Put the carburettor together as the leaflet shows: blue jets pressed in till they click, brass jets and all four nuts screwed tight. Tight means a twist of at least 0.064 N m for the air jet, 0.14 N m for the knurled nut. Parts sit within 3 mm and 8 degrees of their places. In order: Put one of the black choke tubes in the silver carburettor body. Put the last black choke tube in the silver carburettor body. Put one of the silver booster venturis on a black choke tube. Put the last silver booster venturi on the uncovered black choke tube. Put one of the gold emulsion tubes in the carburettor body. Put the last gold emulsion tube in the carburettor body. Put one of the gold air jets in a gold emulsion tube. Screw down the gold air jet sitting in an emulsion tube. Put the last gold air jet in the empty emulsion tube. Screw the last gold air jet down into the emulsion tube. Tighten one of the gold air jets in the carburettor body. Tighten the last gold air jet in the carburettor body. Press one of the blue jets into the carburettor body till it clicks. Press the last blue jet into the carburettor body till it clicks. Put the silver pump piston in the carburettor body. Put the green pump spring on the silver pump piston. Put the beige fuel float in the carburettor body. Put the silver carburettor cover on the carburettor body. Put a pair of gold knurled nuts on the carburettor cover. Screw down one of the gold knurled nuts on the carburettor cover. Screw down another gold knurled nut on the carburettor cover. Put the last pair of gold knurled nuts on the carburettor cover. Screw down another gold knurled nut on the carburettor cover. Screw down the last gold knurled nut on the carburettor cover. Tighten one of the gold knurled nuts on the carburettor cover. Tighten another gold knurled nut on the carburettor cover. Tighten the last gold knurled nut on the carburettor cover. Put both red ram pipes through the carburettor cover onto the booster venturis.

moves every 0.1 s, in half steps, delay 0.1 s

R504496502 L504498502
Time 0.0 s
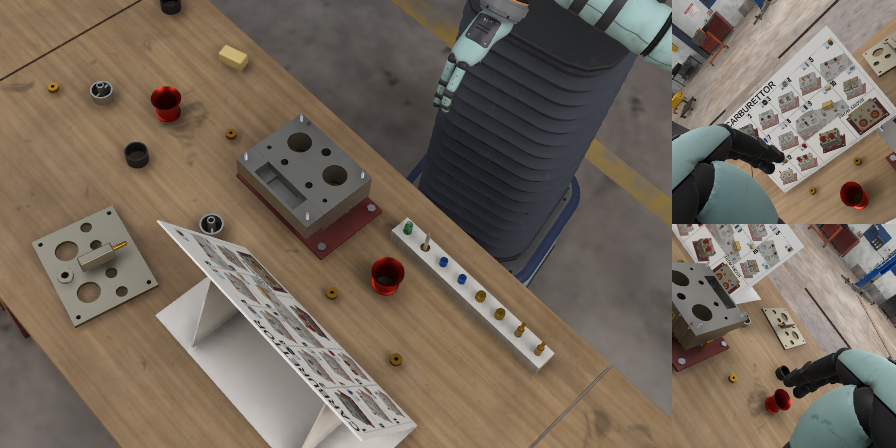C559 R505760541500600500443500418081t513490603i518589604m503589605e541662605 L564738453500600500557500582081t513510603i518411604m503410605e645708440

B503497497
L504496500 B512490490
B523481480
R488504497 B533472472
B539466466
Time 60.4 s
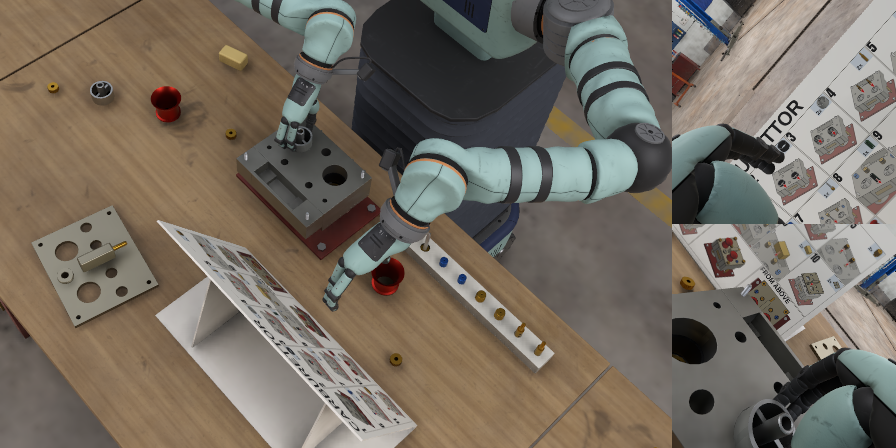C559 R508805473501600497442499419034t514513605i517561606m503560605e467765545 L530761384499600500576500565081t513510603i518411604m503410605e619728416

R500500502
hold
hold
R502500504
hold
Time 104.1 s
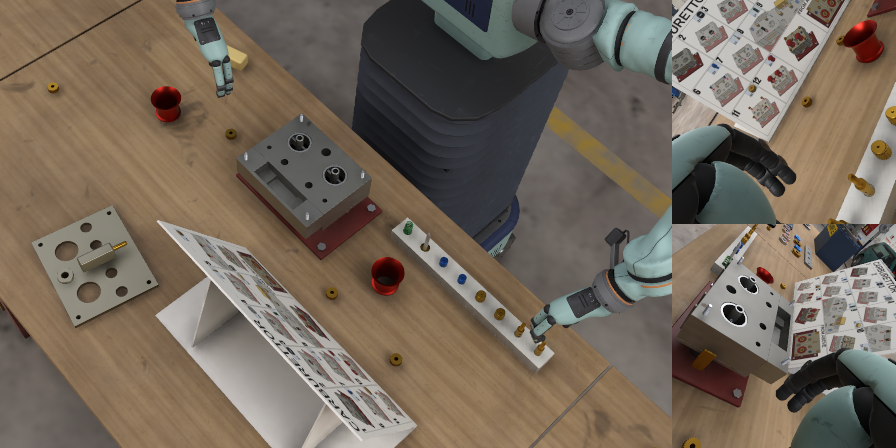C559 R472792494501600500539500408054t513506605i518573605m503572605e461761586 L609807387499600501594500534035t513484604i518437605m504437605e668723440

L500526502
L502510502
hold
hold
hold
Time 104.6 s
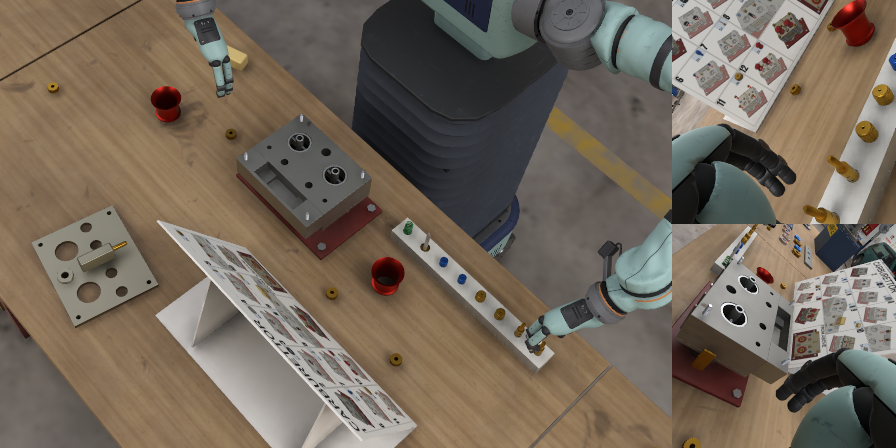C559 R472792494501600500539500408054t513506605i518573605m503572605e461761587 L609812387500600500594500534035t513484604i518437605m504437605e666724438

L500498502500498500500
L500500502500494500500
L500504502500488500500
L500506502500484500500
L498508502500484500500
L498510502498486500500
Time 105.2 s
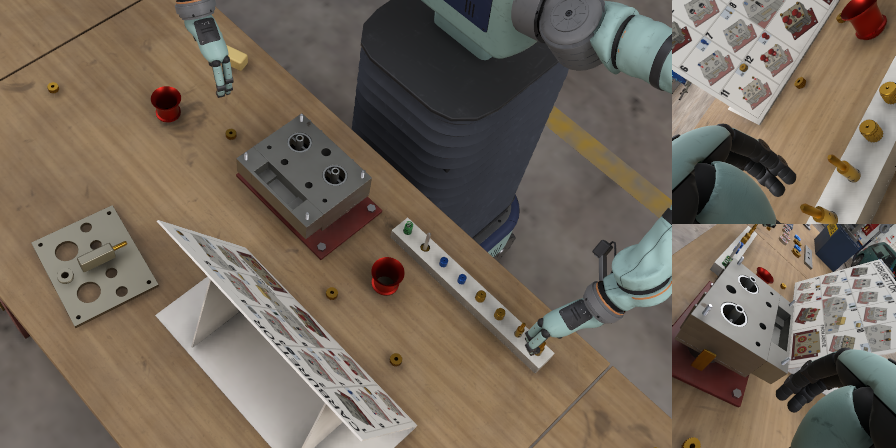C559 R472792494501600500539500408054t513506605i518573605m503572605e461761587 L609814387500600501590500543035t513484604i518437605m504437605e666724438

L500516502498490500500
L502522502
L502522502500498500500
L500518502
L500512504
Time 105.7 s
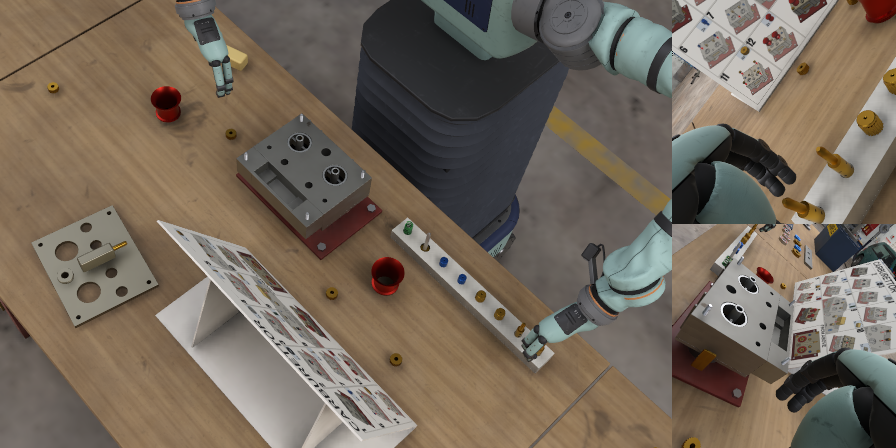C559 R472792494501600500539500408054t513506605i518573605m503572605e461761587 L609820387500600500587500549035t513484604i518437605m504437605e665726436

L500506502
hold
hold
hold
L500502502
L500506502
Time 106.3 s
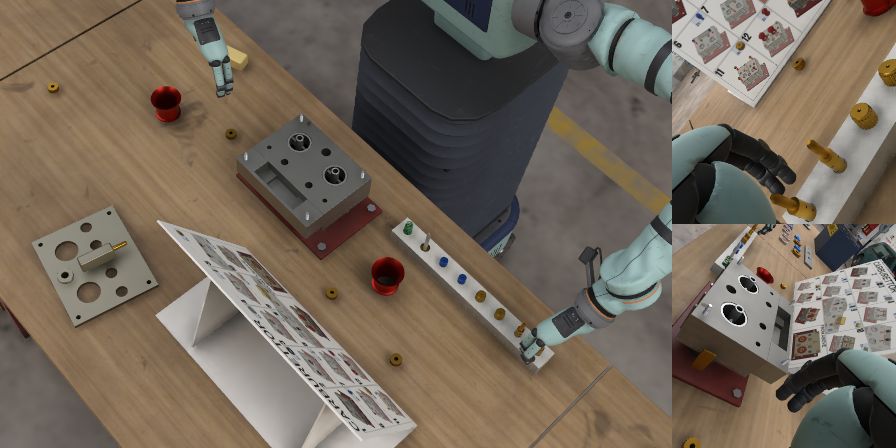C559 R472792494501600500539500408054t513506605i518573605m503572605e461761587 L608822387500600500587500548035t513484604i518437605m504437605e664727435

L500504502
hold
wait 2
Lt500495500i500504500m500505500
hold
Lt500495500i500504500
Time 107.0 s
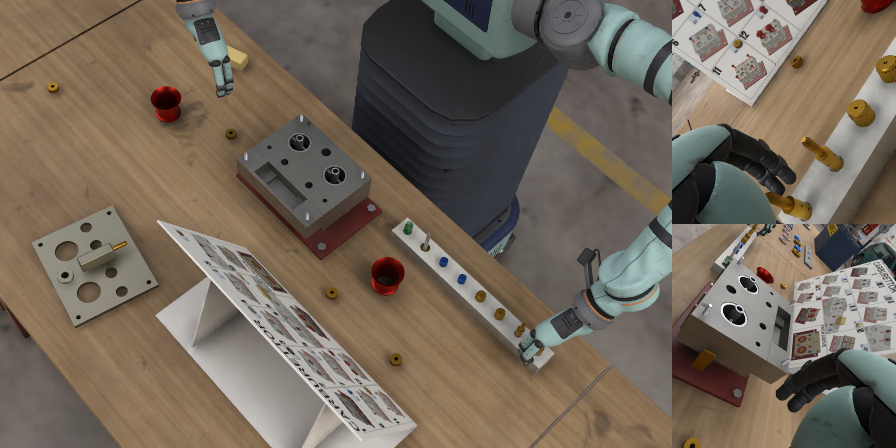C559 R472792494501600500539500408054t513506605i518573605m503572605e461761587 L608823387500600500587500548031t513482604i518438605m504439605e664727434

Lt500496500i500504500m500505500
Lt500496500i500504500m500505500
Li500504500
Lt500496500i500504500m500505500
Lt500496500i500504500m500505500
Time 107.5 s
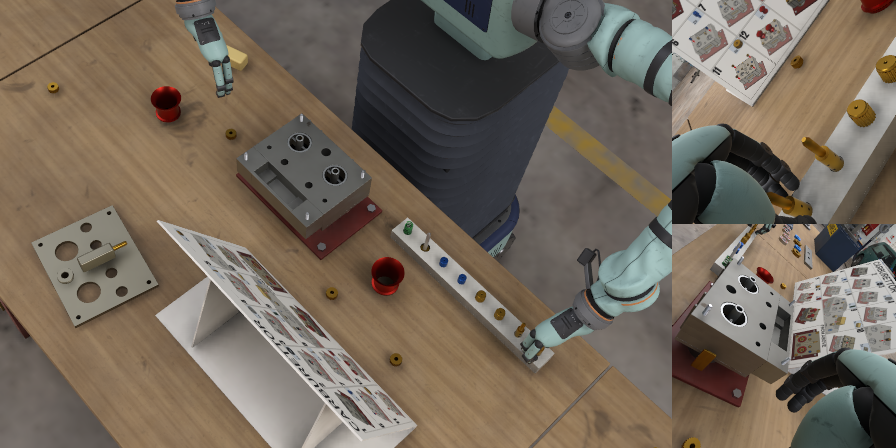C559 R472792494501600500539500408054t513506605i518573605m503572605e461761587 L608823387500600500587500548019t513477604i518444605m504446605e664727434

Li500504500m500505500
Lt500496500i500504500m500505500
Lt500496500i500504500m500505500
Lt500496500i500504500m500505500
Lt499500500i500505500m500501500
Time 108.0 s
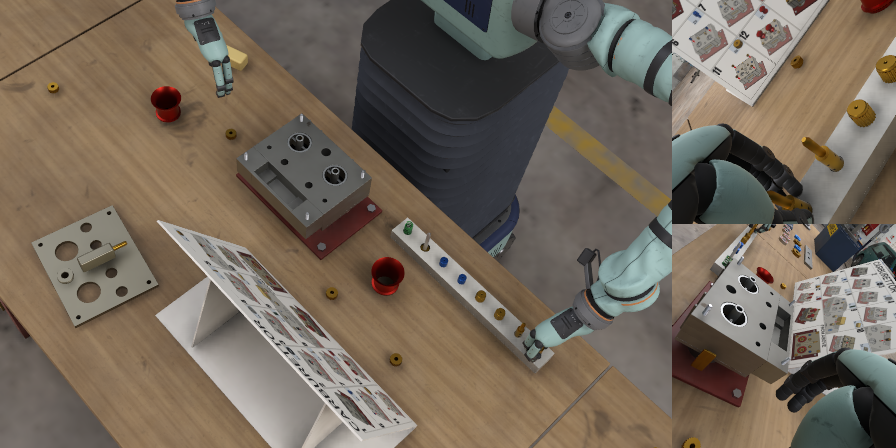C559 R472792494501600500539500408054t513506605i518573605m503572605e461761587 L608823387500600500587500548008t513472605i518450605m504453606e664727434

Li500505500
Lt500497499i500501499m500502499
Lt501490498i500502499m500504499
Lt501487496i500503498m500505498
Li499505498
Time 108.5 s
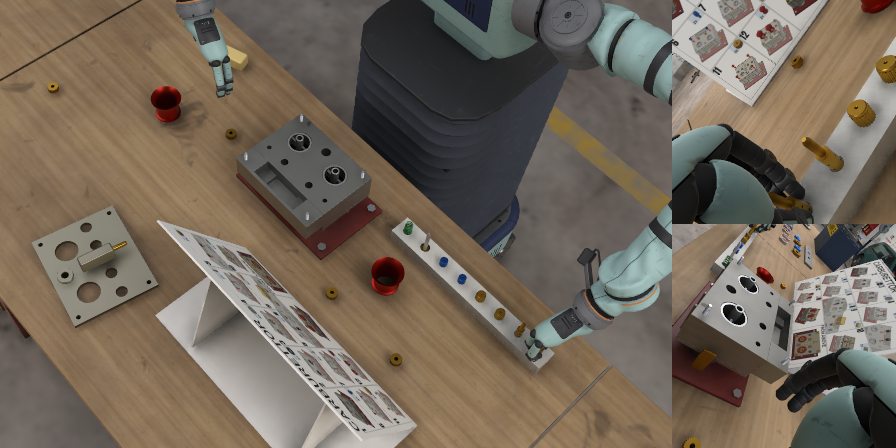C559 R472792494501600500539500408054t513506605i518573605m503572605e461761587 L608823387500600500587500548005t513471605i518452605m503454606e664727434

Lt501490497i499506498m500505498
L500492502
L500486502
L502478502t500491497m501505498
L504472502
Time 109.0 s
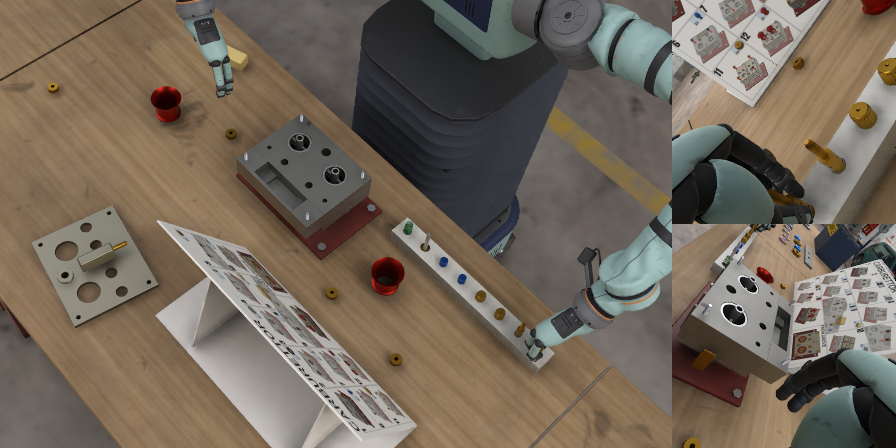C559 R472792494501600500539500408054t513506605i518573605m503572605e461761587 L608822387500600500587500548004t514470604i517452605m503454606e664726436

L502468502
L500466500
L500460500
L502454502
L502438504e517486524
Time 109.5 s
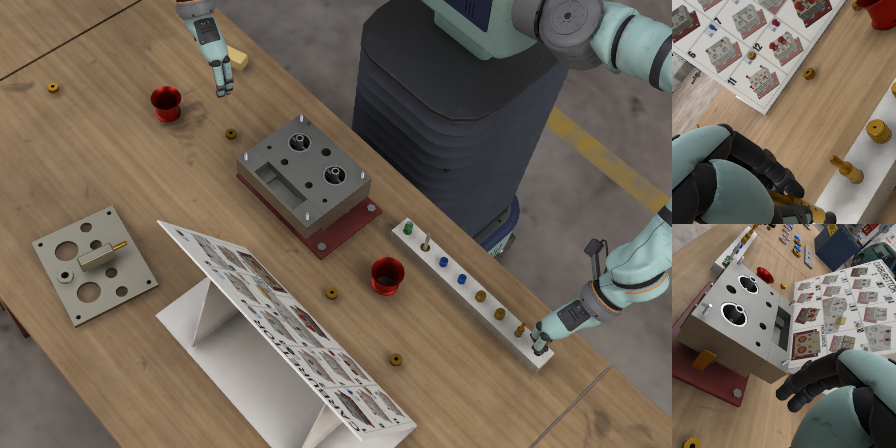C559 R472792494501600500539500408054t513506605i518573605m503572605e461761587 L609813387500600500587500548004t514470604i517452605m503454606e667722440

L502420502
L493410507
L480410516t499489496i500508497m500505497
L459426532500502500500t499487496m501506497
L439454549500504500500i499509497
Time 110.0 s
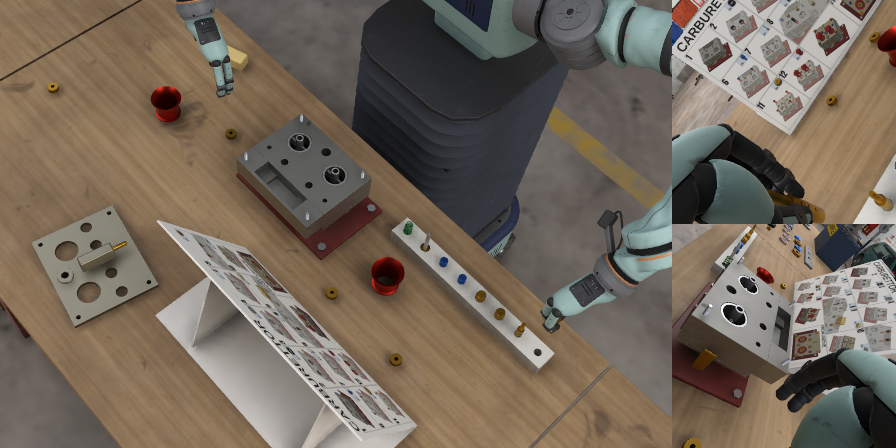C559 R472792494501600500539500408054t513506605i518573605m503572605e461761587 L606791389500600500587500549003t513470604i518453605m503455606e671716448

L426476558t500487495i499508497m501506497
L420490561502504502500
L418498561502504502500
L418502561500504502500
L418502561500504502500
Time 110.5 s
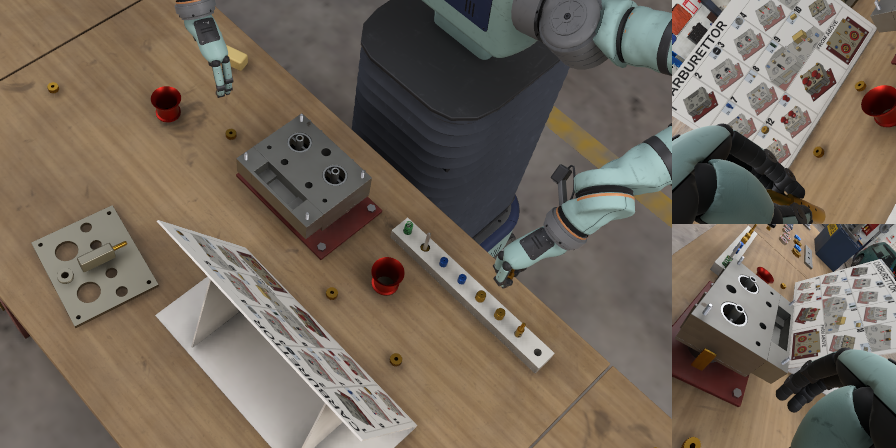C559 R472792494501600500539500408054t513506605i518573605m503572605e461761586 L585787404500600500589500545003t513470604i518453605m504454606e666717442

L418498561
L418496561500502502500
L420496561500504502500
L420496561500504502500
L418496561500504500500e419554438
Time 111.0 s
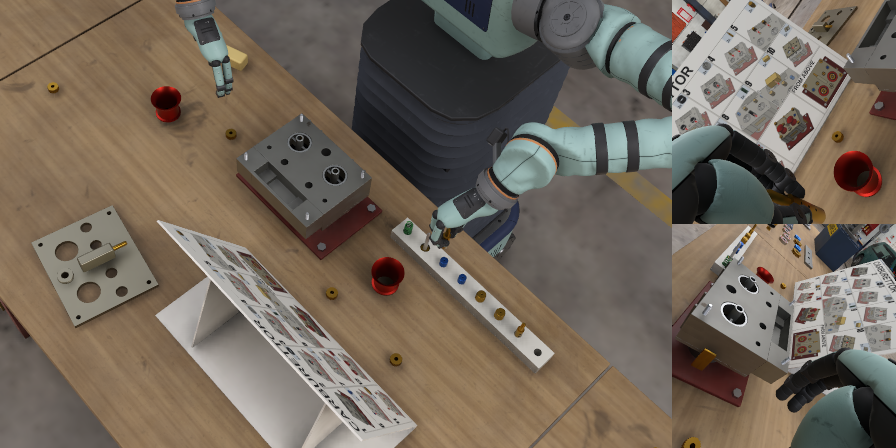C559 R472792494501600500539500408054t513506605i518573605m503572605e461761587 L562788421500600500591500542003t513469604i518453605m504454606e654730426

L416496561500504500500e403552442
L416498561
L418500561500504502500
L422502560
L424500560500504502500
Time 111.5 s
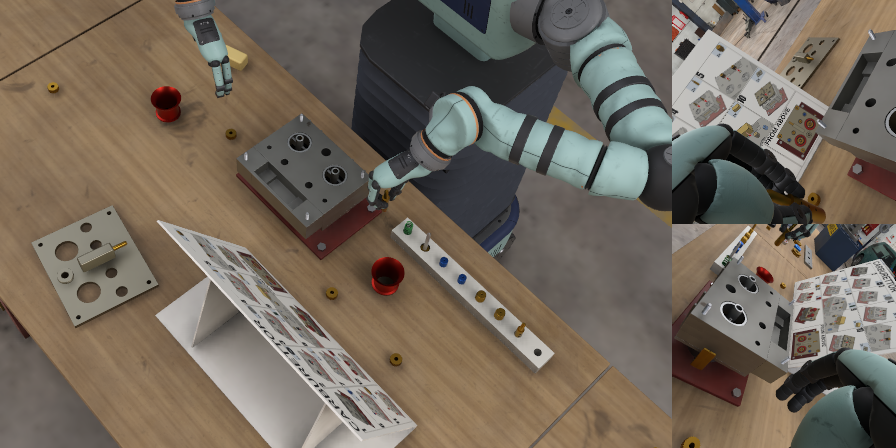C559 R472792494501600500539500408054t513506605i518573605m503572605e461761587 L539788437500600500592500539003t513469604i518453605m504454606e625743414

L422498558500504500500
L420496561500504500500
L422496562
L428496558500504502500
L433498551
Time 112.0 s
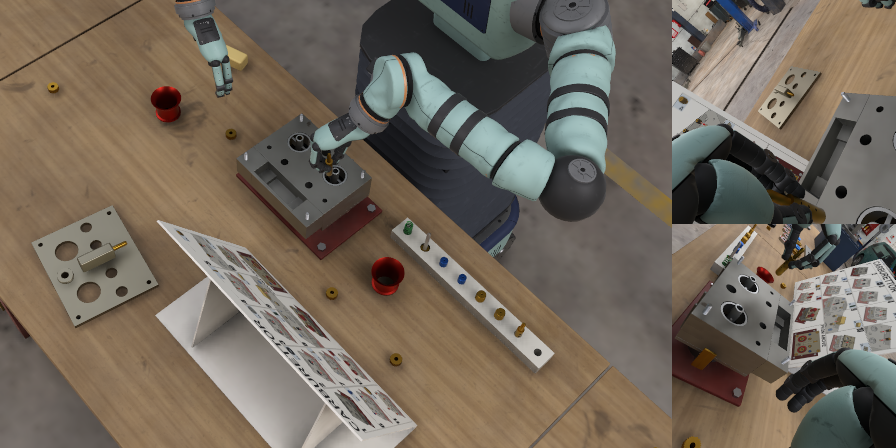C559 R472792494501600500539500408054t513506605i518573605m503572605e461761587 L517788453500600500593500536003t513469604i518453605m504454606e595746416

L442502544500502502500
L453506533500502502500
L468512521500502502500
L483524510
L494528503t499490497i499507497
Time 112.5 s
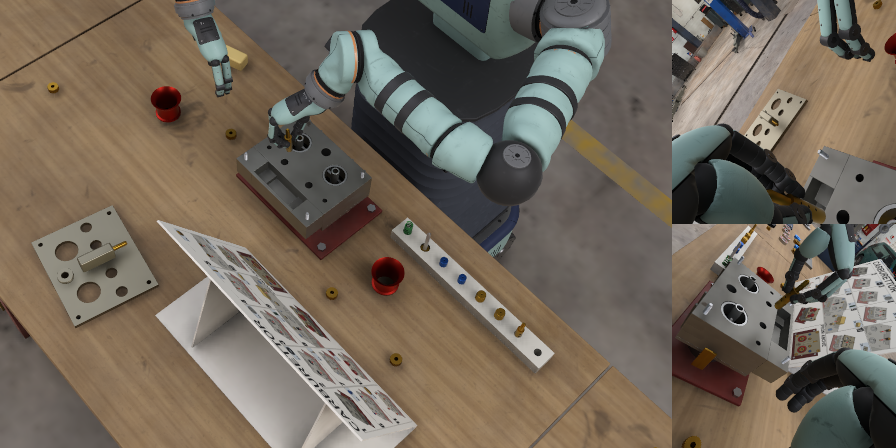C559 R472792494501600500539500408054t513506605i518573605m503572605e461761587 L503791463500600500594500534003t513469604i518453605m504454606e581749421

L502522500t499492498i500505498m500505498
L504512500
L504506502
L504502502t500490497i499505498
L502500500
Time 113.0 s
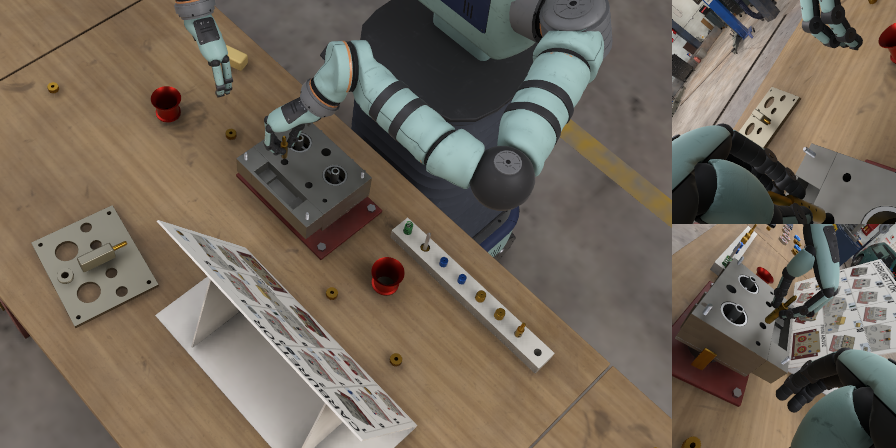C559 R472792494501600500539500408054t513506605i518573605m503572605e461761587 L502796463500600500594500534004t513470605i518453605m503455606e581752422

hold
hold
hold
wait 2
L506496499
hold
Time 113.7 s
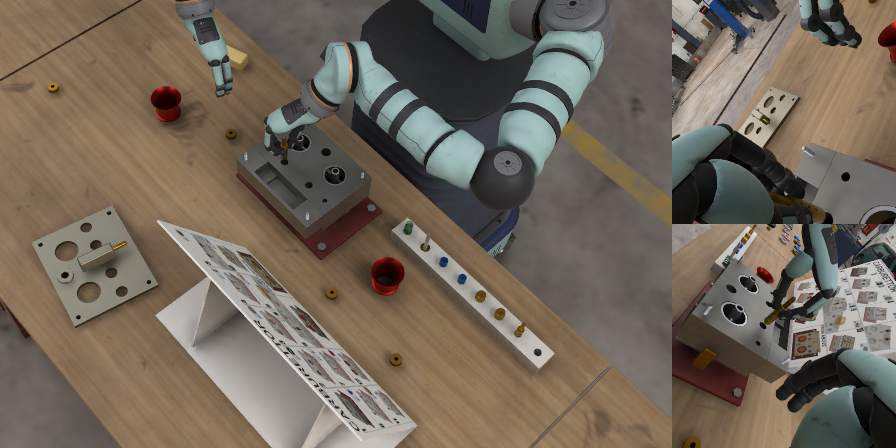C559 R472792494501600500539500408054t513506605i518573605m503572605e461761587 L503797463500600500594500534004t513470605i518453605m503455606e581752421

hold
hold
L502498500498500500500
L502498500496500500500
L504500502496500500500
L504502502496500502500
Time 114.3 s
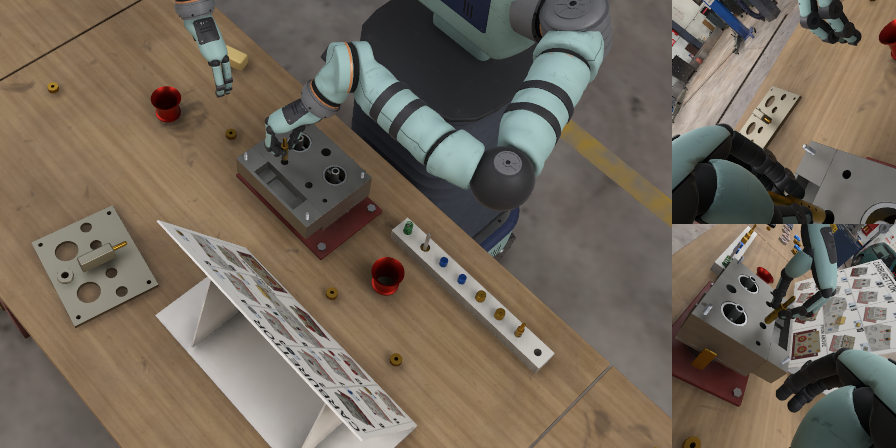C559 R472792494501600500539500408054t513506605i518573605m503572605e461761587 L503797463499600498594501534004t513470605i518453605m503455606e581752422

L504504502496500502500
L504502500496500500500
L502502500
L502502500
hold
